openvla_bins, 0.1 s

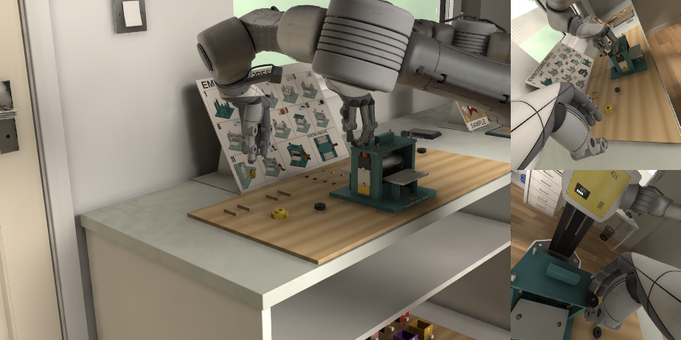R 224 -72 1473, 2 96 28, 47 24 -85, 27, tips 15 29 134, 25 72 135, 7 72 135, -11 43 71. L 1 -33 1229, 3 96 29, -27 29 -92, 29, tips 15 -28 134, 25 -74 135, 7 -74 135, -12 -74 131. Base. Camera 1281, -3 -96 -29

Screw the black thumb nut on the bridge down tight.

128 128 128 127 113 123 51 128 128 128 128 128 128 128 128 128 128 128 128 128 128 128 128 128 128 72 128 128 128 128 128 128 128 128 128 128 128 128 128 128 128
